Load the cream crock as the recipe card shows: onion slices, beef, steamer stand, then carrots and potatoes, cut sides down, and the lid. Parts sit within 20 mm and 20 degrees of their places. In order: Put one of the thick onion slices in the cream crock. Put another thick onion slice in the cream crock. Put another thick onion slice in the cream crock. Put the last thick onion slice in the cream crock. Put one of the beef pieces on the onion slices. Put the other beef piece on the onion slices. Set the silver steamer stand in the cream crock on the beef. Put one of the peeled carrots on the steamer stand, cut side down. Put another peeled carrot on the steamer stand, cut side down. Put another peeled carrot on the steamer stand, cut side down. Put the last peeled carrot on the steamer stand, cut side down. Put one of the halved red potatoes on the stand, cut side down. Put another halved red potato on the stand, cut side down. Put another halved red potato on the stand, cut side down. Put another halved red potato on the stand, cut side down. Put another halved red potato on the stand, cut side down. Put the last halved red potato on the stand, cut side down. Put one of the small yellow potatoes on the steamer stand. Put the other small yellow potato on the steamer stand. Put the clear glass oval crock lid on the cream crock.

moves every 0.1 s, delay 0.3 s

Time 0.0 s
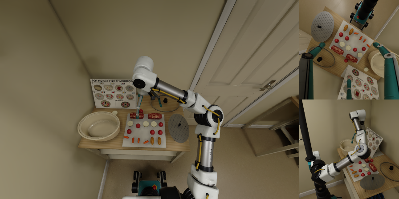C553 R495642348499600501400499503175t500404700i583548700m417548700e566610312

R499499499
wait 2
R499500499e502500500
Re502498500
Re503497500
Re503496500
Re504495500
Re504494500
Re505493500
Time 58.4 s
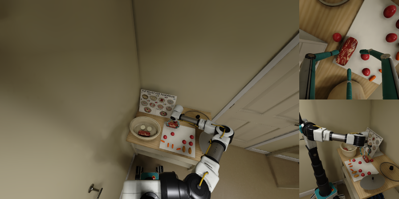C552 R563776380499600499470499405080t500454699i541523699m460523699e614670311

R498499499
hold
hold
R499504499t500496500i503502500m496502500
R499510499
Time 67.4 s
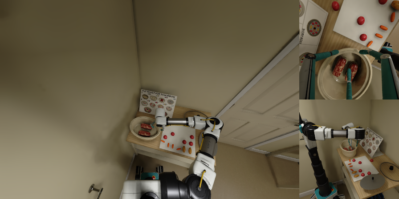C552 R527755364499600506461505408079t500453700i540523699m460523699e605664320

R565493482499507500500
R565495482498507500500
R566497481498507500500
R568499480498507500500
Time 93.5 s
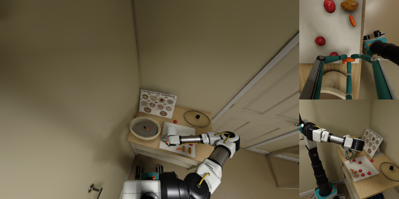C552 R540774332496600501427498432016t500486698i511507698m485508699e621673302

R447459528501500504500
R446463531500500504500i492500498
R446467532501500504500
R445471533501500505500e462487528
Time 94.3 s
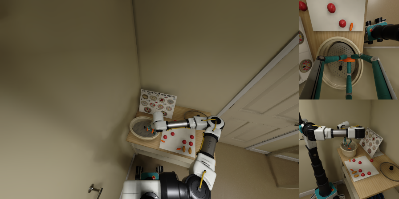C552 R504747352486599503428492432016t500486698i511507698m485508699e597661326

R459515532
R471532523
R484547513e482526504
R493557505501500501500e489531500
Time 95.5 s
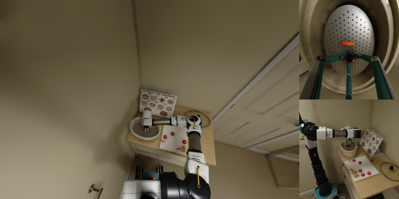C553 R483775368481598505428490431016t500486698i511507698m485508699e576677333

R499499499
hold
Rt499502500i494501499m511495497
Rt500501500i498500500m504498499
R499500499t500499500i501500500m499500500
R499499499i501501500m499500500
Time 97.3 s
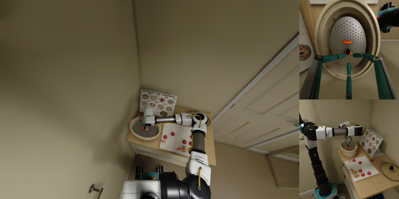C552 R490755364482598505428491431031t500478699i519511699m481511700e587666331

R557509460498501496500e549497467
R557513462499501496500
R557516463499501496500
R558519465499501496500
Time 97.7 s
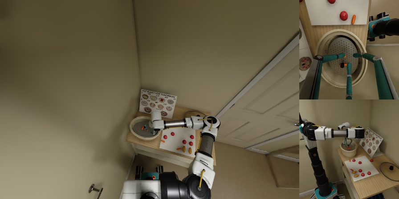C552 R508754350486599504427492433031t500478700i519511699m481511700e603665321

R559520467498501496500
R559521469498501496500
R559523469498501496500
R558525471499501496500
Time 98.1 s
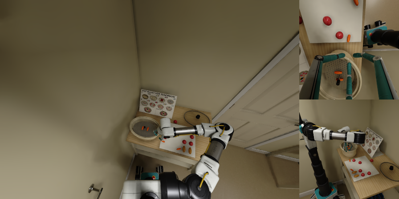C552 R525759340489599504426494433031t500478700i519511699m481511700e614666311

R557528472499501496500
R556530475499501496500e527500450
R555532478499500496500e523498453
R552532482
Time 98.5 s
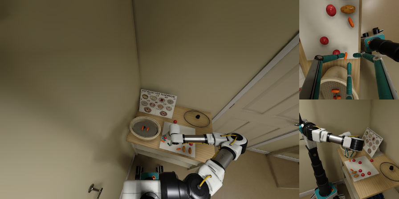C552 R548768329494600502425496434031t500478700i519511700m481511700e629668291

R545532486500500497500
R532528490
R520522494
R509513497
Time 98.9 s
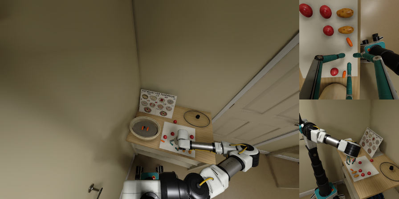C552 R564777323497600500424498435031t500478700i519511700m481511700e634668280

hold
R500501499
hold
hold
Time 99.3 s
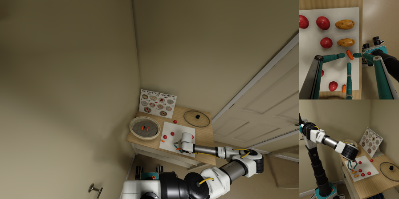C552 R573786320498600500424499435031t500478700i519511700m481511700e636670274

R498505500t500495500i505503500m495502500
R498511500
R498514500
R498513499
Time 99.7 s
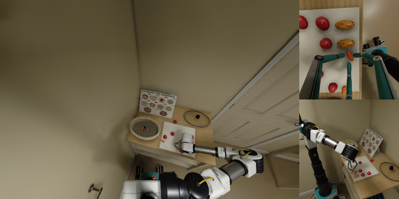C552 R573787320498600501424499435034t500476700i520512700m480512700e636670274

R498508499
R499504499
hold
hold
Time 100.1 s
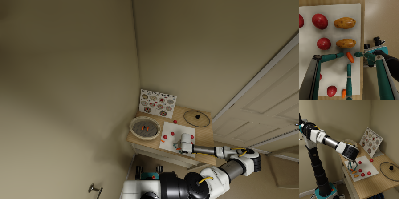C552 R573791320498600500424499435042t500473700i524514700m476513700e635671276

Rt500504500i498498500m503499500
Rt500509500i493496500m507496500
Rt500513500i490494500m511494500
Rt500511500i490494500m510494500
Ri496497500m504497500
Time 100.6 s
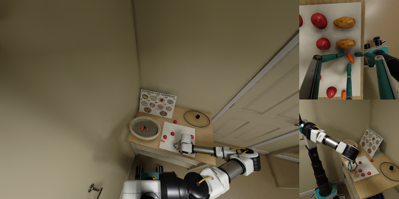C552 R573792320498600501424499435034t500477700i521512700m479512700e635672276

Rt500502499i496498499m503499499
Rt500505497i491495496m508497496
Rt500509496i486493494m513494495
Ri486492495m512495496
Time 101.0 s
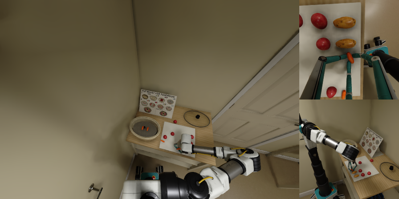C552 R573792320498600501424499435019t500487700i516509700m486507700e635672276

R498495499i487493496m510498497
R498486499i487492496m509500498
R496473501500499500500
R492459505500497500500i488490495m507502499
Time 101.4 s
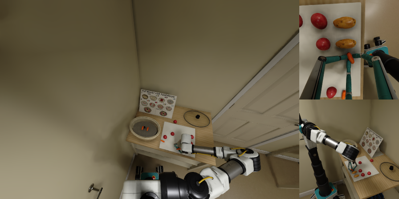C552 R573792320498600501424499435014t500489698i515509699m489504698e635672276

R483450510499492499500
R473447515499485498500e495483520
R463450520499480497500e487487536
R456456525498477496500t500505499i487490495m508502498e480488549
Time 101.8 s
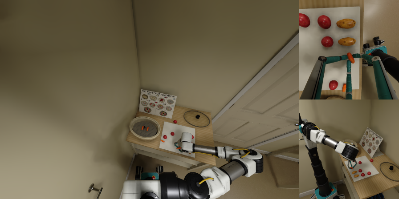C552 R571783321498600501425499434013t500490698i516510700m491505698e636670275

R451463527498477496500e472488557
R447468529498477497500
R444474531498477497500
R442479532497476497500t501504498i485490494m506502498
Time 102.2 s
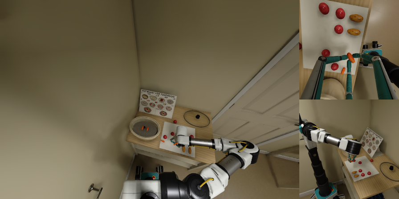C552 R558766330502600499444500417013t500490698i516509700m491505698e629664290

R441484533497476497500
R441489533497476498500
R441494532497477498500
R440499532497477498500e441497543
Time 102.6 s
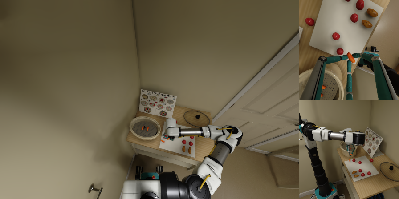C552 R540758342506600497469499405013t500490698i517509700m491506698e614661311

R440504533497477498500e438500539
R442510533497476498500t501504499m505503499e437502534
R445517531497479498500e438510528
R450527527498483499500
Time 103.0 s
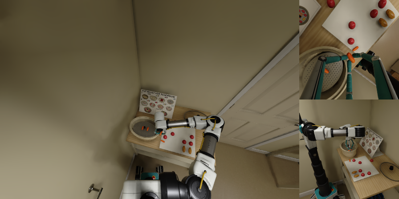C552 R520758353510599495495496400013t500490698i517509700m491506697e594660327

R460533520499489499500
R474536513
R487533507
R496526502
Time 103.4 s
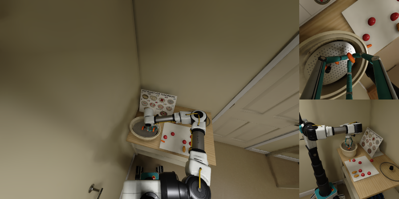C553 R504765363513599493516491402013t500490698i517509700m491506697e575664335

R499517501
Rt501504499i484491494
R499503499
hold
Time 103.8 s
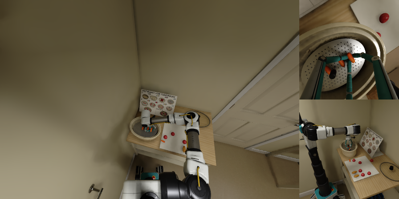C553 R501775365513599494518492402013t500490698i517509700m491506697e570670336

hold
Rt500502499i492495497m503501500
R499500499t500501500i500500501m500500501
Rt500499500i501500500m499501500
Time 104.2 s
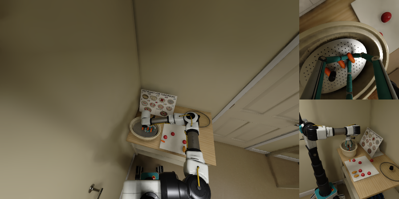C552 R501776365513599494518492402013t500490698i516509700m491506697e570671336

R499497499t500498500i501501500m498502500
R499490499t500497500i501501499m497502500
R500480499t500497500i501501499m497502500
R500464499t500492501i503502500m494503501
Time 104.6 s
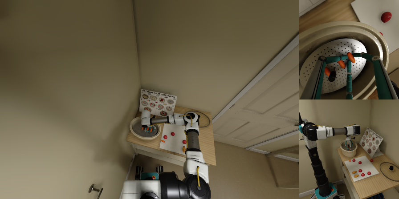C552 R501776365513599494518492402017t500488698i519510701m490506698e570671336

R500450498i501501500m494503501e508471501
R499437499t500494501i499500500e511462500
R500432498500501500500m497502501
R501428497501505501500m498501501
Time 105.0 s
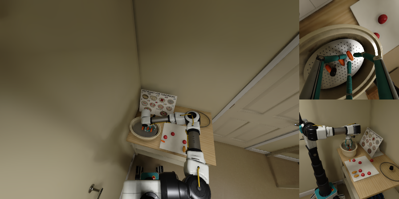C553 R501769365513599495518492402027t500482699i521511700m485509698e571668336

R506429494501509501500
R514436488502513502500
R522449481502514502500e534470485
R531471473502515502500e542482481
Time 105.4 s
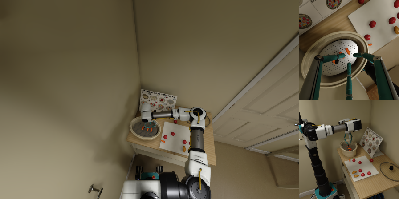C553 R502746365512599495515494401031t500478700i520511700m481511699e575655336

R537493468502515502500
R539518465501516502500
R538535466501517503500
R535548469501518503500
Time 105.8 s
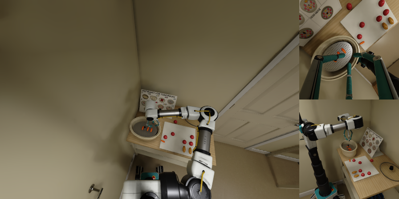C552 R511732357508600497497497400032t500478700i520511700m481511700e590646330

R531555473502518503500
R527560476502518503500e532534476
R524563479502518503500
R522564481502518503500
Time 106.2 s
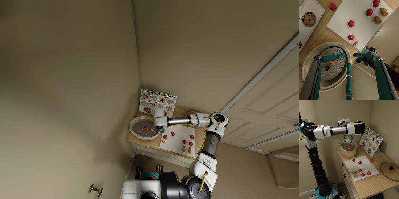C552 R522743348504600497480498402032t500478700i520511700m481511700e601652323

R520564483502517503500
R515562486501513503500
R509557491501510502500
R504545495
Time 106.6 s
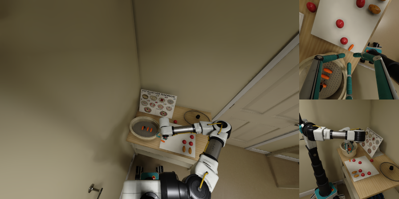C552 R531764341501600499460499408032t500478700i520511700m481511700e610663316

R501533497
R499518498
hold
hold
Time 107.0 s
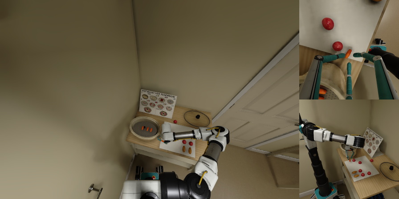C552 R534784338499600499450499413032t500478700i520511700m481511700e612676311

hold
R499506500t500497500i502501500m498501500
R499512500m497502500
R499516500i502501500
R499514500
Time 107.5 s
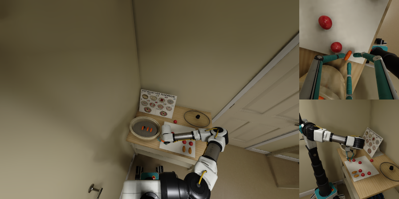C552 R534786338498600500450499413032t500478700i520511700m481511700e611678311

R499509499
R499504499
hold
hold
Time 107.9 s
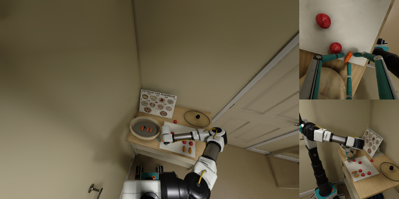C552 R534791338498600500450499413037t500475700i522512700m478513700e610681311

Rt500503500i497499500m502498500
Rt500509500i492496500m507496500
Rt500512500i489494500m506496500
Rt500501499i499499499m503498499
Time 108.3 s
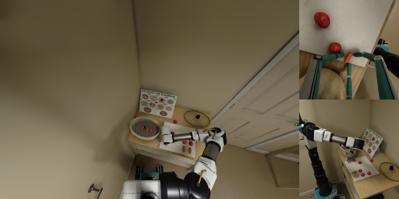C552 R534791339498600500450499413037t500475700i522512700m478513700e610681312

Rt500500498i497498497m508495497
Rt500502498i496497497m509495497
Rt500503499m509495497
Rt500505499i496497499
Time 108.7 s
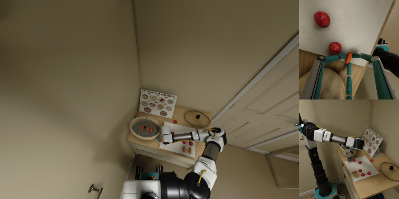C552 R534791339498600500450499413026t500482698i515508698m480512700e610681311

Rt500506499m501498500
Ri497497499
Ri497496500m502497500
Ri497495499m503496499
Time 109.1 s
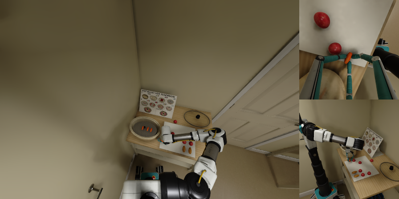C552 R534792339498600500450499413018t500484698i512508697m487509698e610681311

Ri497494499
R499495499
R499488498
R497475493500502500500e507486498
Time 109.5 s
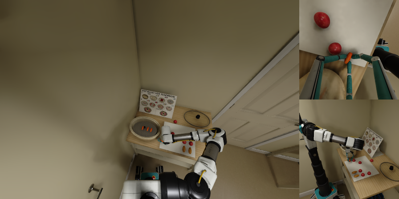C552 R534791339498600500450499413018t500484698i511507698m487508698e610681311

R493461484500504500500t500506498m501496499e508481498
R487451477500509498500
R480448475500515497500
R473450480499520496500t500507498i497494498
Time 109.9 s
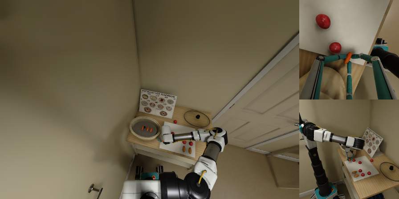C552 R533785337498600500448499414017t500484699i512507698m487508698e612678311

R467453487499523496500t500509498i496493498m503496499
R462457496499524496500t500510497i495492497m504495499
R457461504500524496500
R454467513500524495500
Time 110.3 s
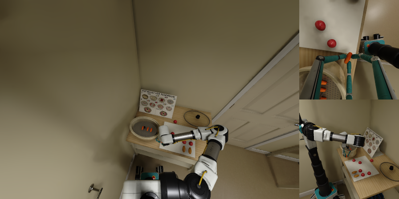C552 R527771330501600500435501424017t500484699i511507698m487508698e610674314

R453472520500524495500t500509497i495491497e451487532
R452476526500523495500t500506499i498494499m499498500
R452480529501523496500
R453483531502523496500t500508498i498495499
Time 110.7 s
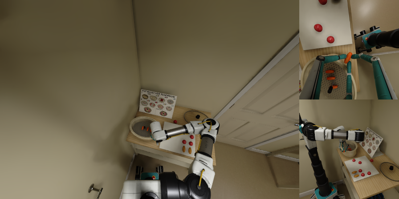C552 R513757332506600499415505448017t500484699i511506698m487508699e593670327

R455488533502524496500m500497499
R456492536502524496500
R457496538503524496500
R458500539503523495500
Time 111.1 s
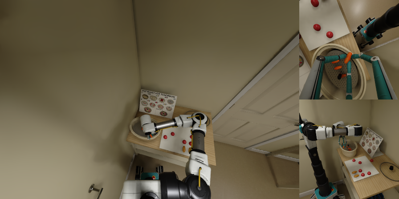C552 R498751342511599497404510472018t500484699i512507698m486508699e576667335

R459504539504523495500
R461509539504523495500e446502505
R463515539504523495500
R468526535504520496500t500509496i496493497m501496499
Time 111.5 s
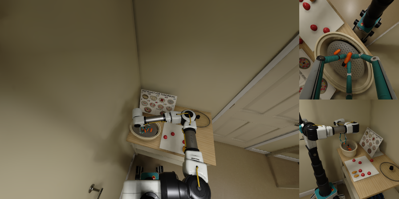C552 R485751354516599496401516499017t500484699i512507698m486508699e559667339

R474538529504516497500t500510496i495492497m502495499
R483545519503510498500m503495499
R492545511t500509497
R498538503
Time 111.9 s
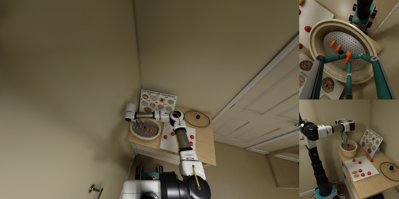C553 R474759366520598495405521523017t500484698i511507698m486508698e541671339

R500529500i495491497m502495499
R500518499t500506499i498495499m499497500
R500510499
Rt500508498
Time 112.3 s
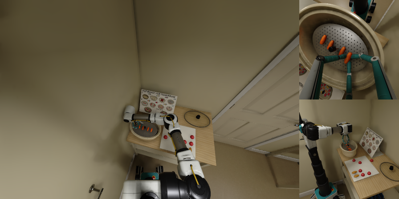C553 R473771368521598495406522528017t500484698i511506698m487508699e536677337

hold
hold
Rt500506498i499496499m500498500
R499500499t500502500i500499500m500499500
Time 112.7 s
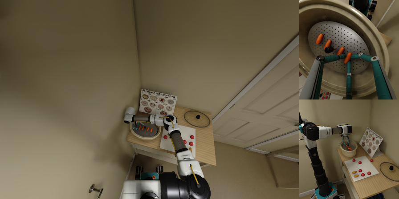C553 R473775369521598495406521528017t500484699i511507698m486508699e536680336

Rt500499500i501500500m499500500
R499498500t500499500i501500500m499500500
R498490500t500498500i502501500m498501500
R498480500t500498500i503501500m497501500e501488503
R498465500t500497500i503501500m497502500e504479505
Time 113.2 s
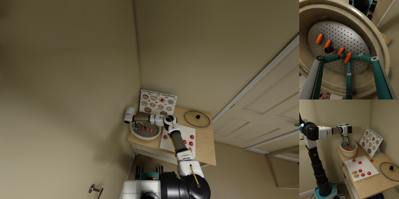C553 R473775369521598495406521528019t500483699i512508698m486508699e536681336

R500452499i504502501e506473507
R503441498500501500500i504502501m498501500e513468507
R507435496500501501500t500499500m499501500
R516433493501502502500
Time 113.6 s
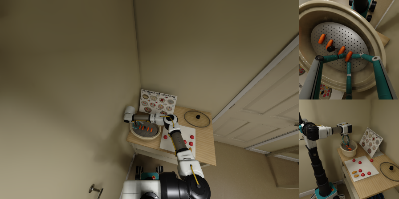C553 R473770369521598496406521528025t500480699i515509698m483509699e536677337

R525436490501502503500i501501500
R538447486501502503500
R549461483501502504500e562480497
R559478480501502504500e572489491
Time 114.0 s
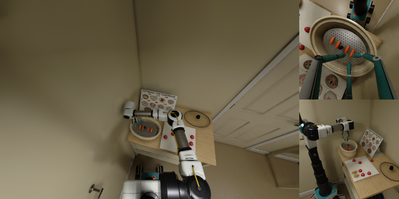C553 R476747368519598497406519529031t500478699i518511699m481511699e547664340

R564492479501502504500e574494486
R565505478500502504500e574505480
R563515478500503503500e570509476
R561522479501503503500
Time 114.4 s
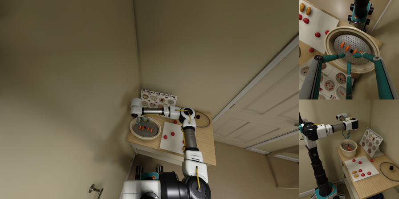C553 R492736363514599498406514532031t500478699i519511699m481511699e570659337

R559529480501502503500
R556535480501502504500
R554540481501502504500
R550544483501502504500
